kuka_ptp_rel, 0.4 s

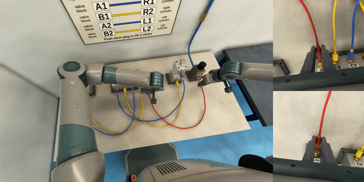R joints 85 66 -111 124 -118 65 -115, 508 -357 54, 20 1 -98, 0 100 1, 17. L joints 80 17 -104 115 62 -82 103, 504 1 53, 20 0 -98, 0 100 0, 17. Torso joints 804. Base. Camera 207 116 797, 39 -4 -92, -14 -99 -1

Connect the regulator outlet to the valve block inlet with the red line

R: PTP_REL {A1 0.24, A2 -2.15, A3 0.60, A4 -3.44, A5 2.29, A6 -0.14, A7 -2.30}
R: GRIP(0.1)
L: PTP_REL {A1 0.09, A2 0.14, A3 0.39, A4 -2.68, A5 0.63, A6 0.98, A7 -2.72}
L: GRIP(0.1)
